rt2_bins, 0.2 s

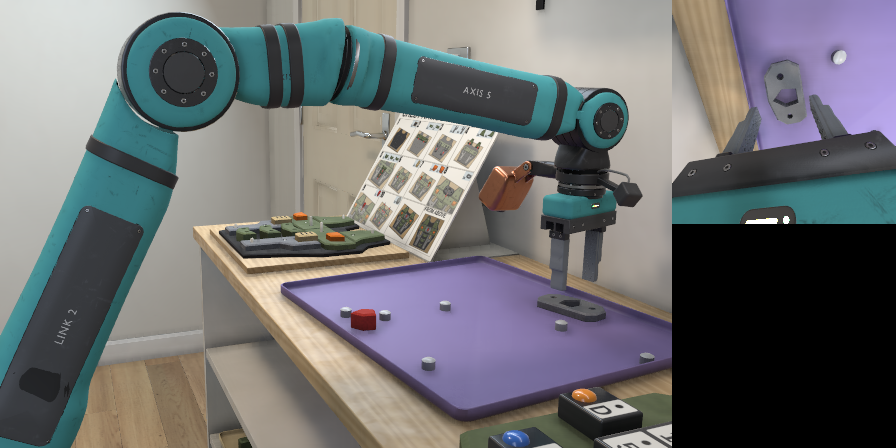R 845 159 55, 0 0 -100, -88 -48 0, 64. Base. Camera 372 -739 333, 14 97 -21, 99 -14 0

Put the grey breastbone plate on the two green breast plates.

0 127 128 127 128 129 128 106 128 128 128
